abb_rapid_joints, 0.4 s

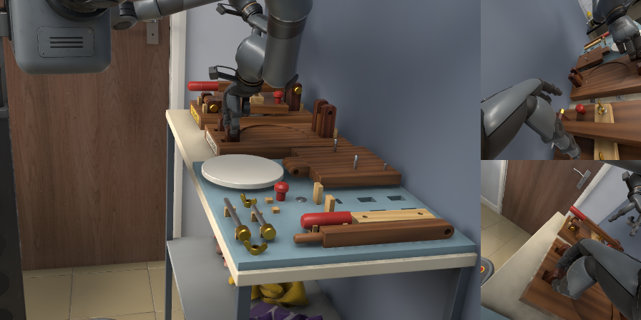R joints 90 61 -117 110 -53 15 133, 430 -25 867, -1 2 -100, 22 97 2, 17, tips 17 29 123, 25 62 125, 6 63 124, -13 42 57. L joints 41 52 -21 84 96 -73 -46, 651 234 979, 8 -19 -98, -39 90 -21, 71, tips 17 13 122, 29 -106 124, 6 -44 75, -13 -40 67. Torso joints 651. Base. Camera -91 -1167 1246, 41 85 -34, 91 -41 6
T_ROB_R: MoveAbsJ [89.9,61.3,-116.9,110.0,-53.4,15.0,132.6], vmax, fine, tool0;
T_ROB_R: g_MoveTo 16.9;
T_ROB_R: Set_thumb [16.8,28.8,123.2];
T_ROB_R: Set_index [24.8,61.7,125.2];
T_ROB_R: Set_middle [5.6,62.7,124.3];
T_ROB_R: Set_ring [-13.5,41.9,56.6];
T_ROB_L: MoveAbsJ [41.5,52.2,-21.2,83.6,96.4,-72.5,-45.8], vmax, fine, tool0;
T_ROB_L: g_MoveTo 71.2;
T_ROB_L: Set_thumb [16.9,13.0,121.8];
T_ROB_L: Set_index [29.0,-105.6,123.6];
T_ROB_L: Set_middle [5.6,-43.8,74.9];
T_ROB_L: Set_ring [-13.1,-39.9,66.7];
Set_torso [651.1];
Set_base [0.0,0.0,0.0];

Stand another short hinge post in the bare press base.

T_ROB_R: MoveAbsJ [89.3,61.6,-116.3,109.9,-52.9,15.6,132.1], vmax, fine, tool0;
T_ROB_R: g_MoveTo 18.4;
T_ROB_R: Set_thumb [17.1,27.4,123.4];
T_ROB_R: Set_index [24.8,62.7,125.2];
T_ROB_R: Set_middle [5.6,63.7,124.3];
T_ROB_R: Set_ring [-13.5,41.1,56.6];
T_ROB_L: g_MoveTo 71.4;
T_ROB_L: Set_thumb [16.9,12.7,121.9];
T_ROB_L: Set_index [29.1,-105.7,124.0];
T_ROB_L: Set_middle [5.6,-44.1,75.0];
T_ROB_L: Set_ring [-13.1,-39.9,66.6];
